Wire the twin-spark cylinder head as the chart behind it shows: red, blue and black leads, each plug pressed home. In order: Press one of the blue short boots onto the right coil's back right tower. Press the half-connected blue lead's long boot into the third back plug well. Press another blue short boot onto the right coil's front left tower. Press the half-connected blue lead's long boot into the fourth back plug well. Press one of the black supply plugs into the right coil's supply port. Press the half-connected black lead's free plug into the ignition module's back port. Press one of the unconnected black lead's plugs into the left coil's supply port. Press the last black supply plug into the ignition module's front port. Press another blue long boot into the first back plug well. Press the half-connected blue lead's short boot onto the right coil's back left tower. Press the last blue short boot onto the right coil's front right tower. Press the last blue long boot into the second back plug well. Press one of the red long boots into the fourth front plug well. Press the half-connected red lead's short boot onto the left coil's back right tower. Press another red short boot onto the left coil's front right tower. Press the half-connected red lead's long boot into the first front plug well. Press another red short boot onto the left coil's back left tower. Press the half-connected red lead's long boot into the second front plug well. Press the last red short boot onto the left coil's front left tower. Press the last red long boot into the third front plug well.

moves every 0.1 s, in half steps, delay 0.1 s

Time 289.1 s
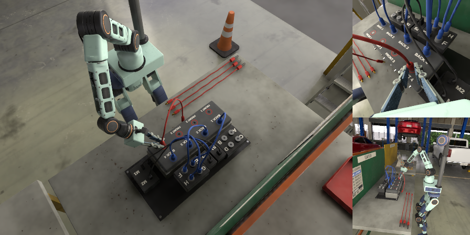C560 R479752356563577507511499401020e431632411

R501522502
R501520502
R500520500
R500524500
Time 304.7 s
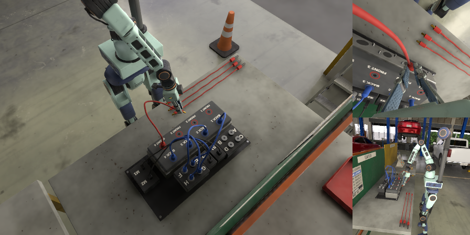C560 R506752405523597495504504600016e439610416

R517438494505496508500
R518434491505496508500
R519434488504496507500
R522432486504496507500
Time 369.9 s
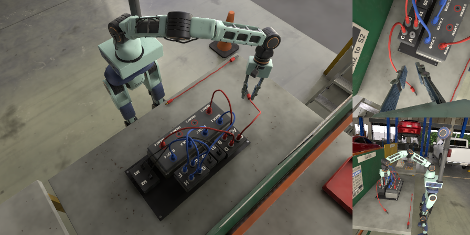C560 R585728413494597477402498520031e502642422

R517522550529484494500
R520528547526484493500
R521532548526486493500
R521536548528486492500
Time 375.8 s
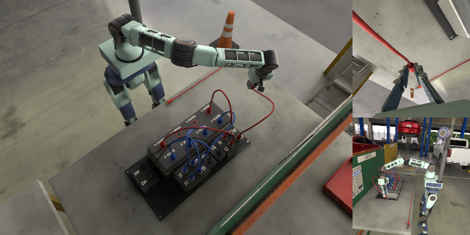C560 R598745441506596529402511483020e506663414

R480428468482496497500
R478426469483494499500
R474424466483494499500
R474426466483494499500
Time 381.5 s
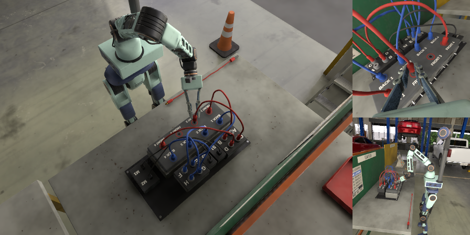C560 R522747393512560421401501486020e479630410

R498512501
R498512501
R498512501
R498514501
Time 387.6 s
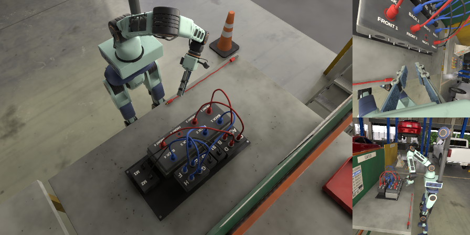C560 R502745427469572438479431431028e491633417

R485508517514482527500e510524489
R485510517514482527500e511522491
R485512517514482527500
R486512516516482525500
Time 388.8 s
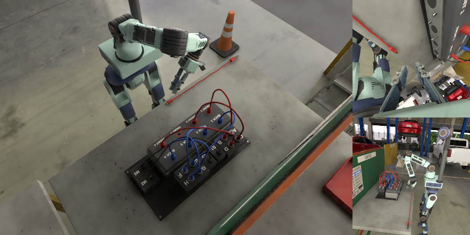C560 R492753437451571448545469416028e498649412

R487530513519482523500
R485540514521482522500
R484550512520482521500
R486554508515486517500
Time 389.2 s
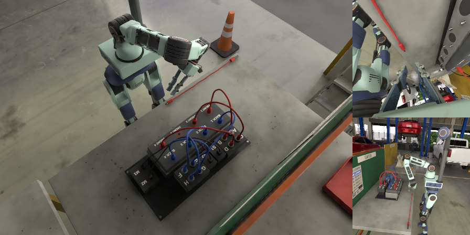C560 R490760439446569452560491420028e501659410

R492552505512490511500e512552497
R497542502506496506500e508540497
R498530501503498501500e504526500
R498516501
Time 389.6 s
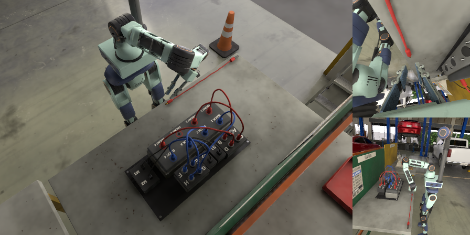C560 R488769440443568453565501424028e504669410

R500504500
hold
R501500502500500500500
hold
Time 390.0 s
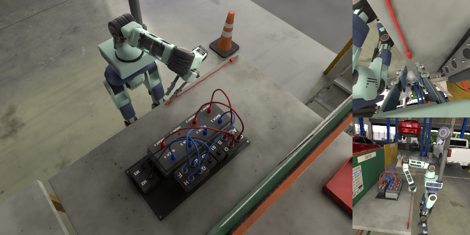C560 R488772440444568453565501424028e504671410

R500500500
hold
R500506500
R503512501
R503520501499502498500
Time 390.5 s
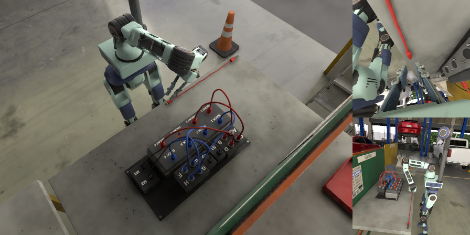C560 R488772440444568453565501424028e505671410

R501526502
R500528500
R502528499
R500524500
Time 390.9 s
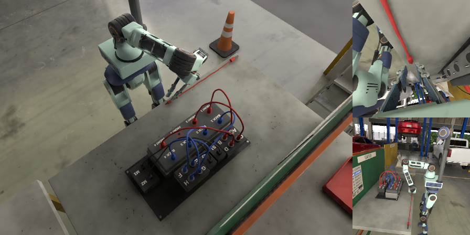C560 R488777440444568453564501423028e506675411

R501520502
R503516501499500498500
R502512499
hold
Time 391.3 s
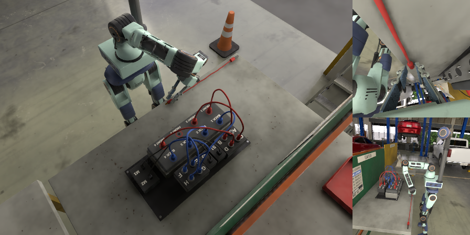C560 R489782440444568453564500423028e507678412

hold
hold
R500500500500500500479
hold
hold
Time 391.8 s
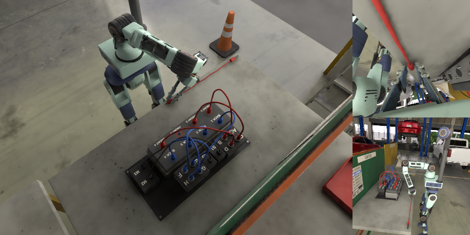C560 R489782440444568453564500423026e507679412

hold
hold
hold
hold
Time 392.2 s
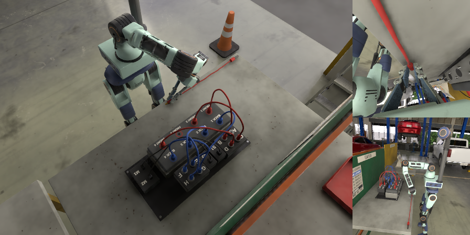C560 R489783440444568453564500423017e507679412

hold
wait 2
R500490500
R501478497499502498500
R503466498498504497500
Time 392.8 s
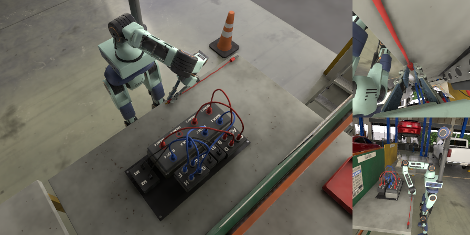C560 R489781440444568453564500423017e507678412

R506456499497504495500e489466493
R510442501495506492500e486456492
R515432502493510488500e485446495
R520432502490512487500e487442501
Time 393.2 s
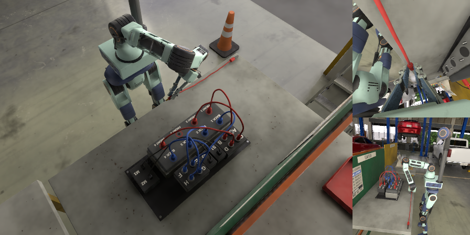C560 R490772440446570453562495421017e505670411

R524436501487514487500e489446505
R529436501486516485500
R533438500487518482500
R535442499486520481500
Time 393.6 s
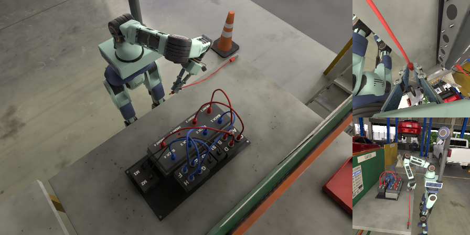C560 R495758441449572452552481417017e502657411

R537446498483520480500
R538450497483520480500
R539456499486522481500
R541460498486522481500
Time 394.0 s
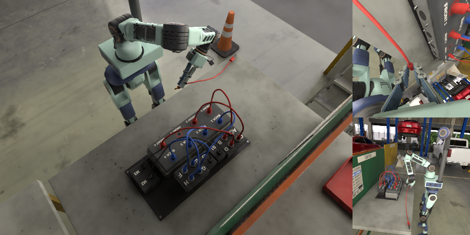C560 R504745441453574451532463413017e499646415

R540464496486520481500
R542468495486520481500e497480514
R542472495486522481500e501486513
R542474495484522482500
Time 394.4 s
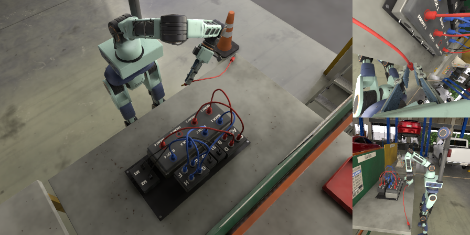C560 R513737440456575451511450414017e498640418

R540476496484522482500
R541478493485522479500
R542482492485522479500
R541486491486522481500
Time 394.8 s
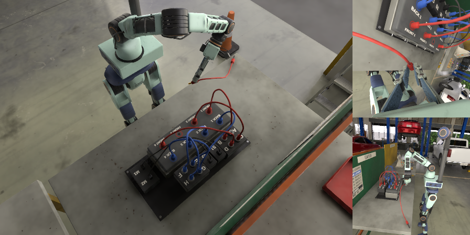C560 R522733440458575449489440420017e499637422

R541488491486522481500
R541488491487522480500
R540490489486522481500
R541492486486522481500
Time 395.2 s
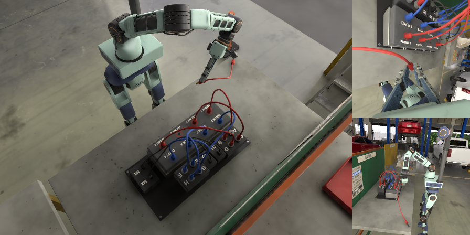C560 R531731438459576449467436431017e500636425

R541494486486522481500
R540494485487522482500
R539494487487522482500
R540496485486522481500
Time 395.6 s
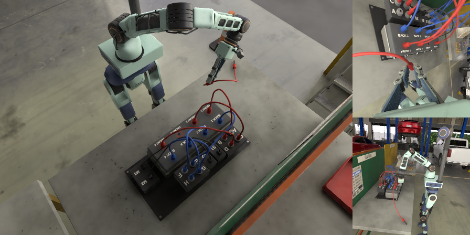C560 R540730435460575448448434445017e503636428

R539498483486522481500
R538500481487522480500
R538502481487522480500
R535502481486524481500
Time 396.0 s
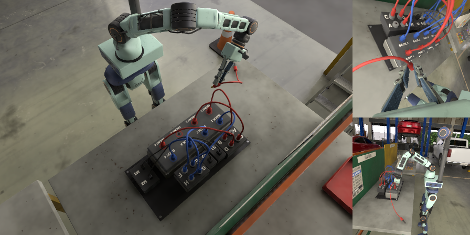C560 R550730431462575447431438463017e506638431

R535502481487524482500
R536504478487522482500
R536506475486522481500
R535506473486524481500
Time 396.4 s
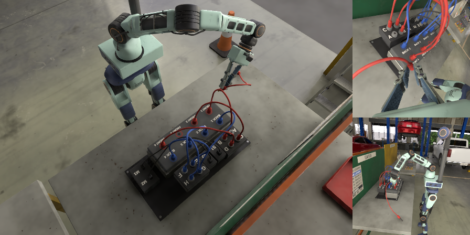C560 R558731427461575446418445483017e510642434

R532506475488524481500
R531506474487522482500
R530506472486522481500
R529508470486522481500
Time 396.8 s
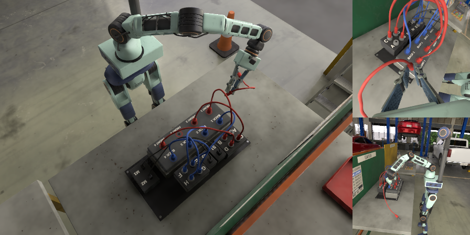C560 R565733421461574445410456504017e513647436

R529508468486524481500
R527510464487524482500
R526510462488522481500
R524510459486522481500
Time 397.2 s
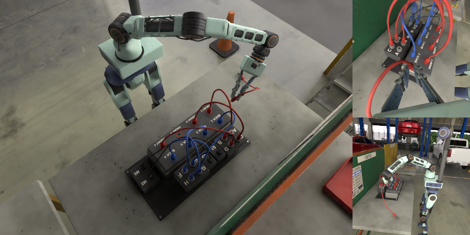C560 R572735413461574445408470525017e516652437

R522510456486524481500
R520512450487524482500
R516512443487524482500
R507514439488522484500
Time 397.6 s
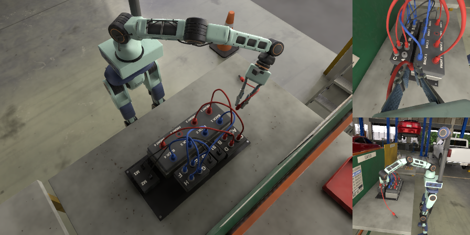C560 R577737402460573445411485544017e519659438

R498516436489518486500
R490514438491514489500
R482512445495510492500
R480512456497506495500
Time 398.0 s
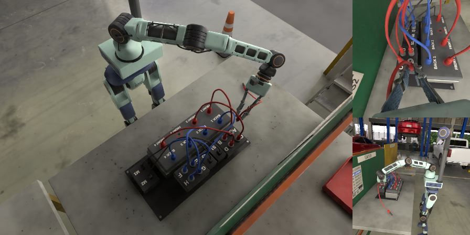C560 R577740390460573445417496555017e519665434

R477512463
R479512471499502498500
R483510477
R489508483
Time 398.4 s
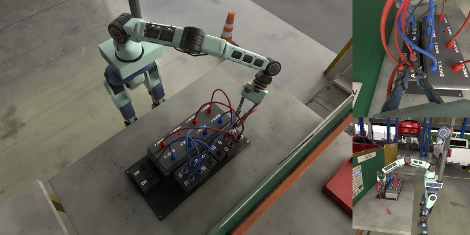C560 R572743381460573445419499558017e515663429

R493506488
hold
hold
hold
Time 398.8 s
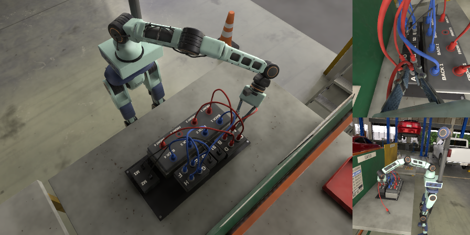C560 R570744379460573445419499558017e514662426

hold
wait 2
R499500498
hold
hold
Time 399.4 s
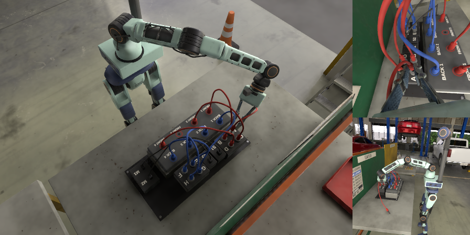C560 R570744379460573445419499558017e514662426

hold
hold
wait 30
R501502502
R501506502
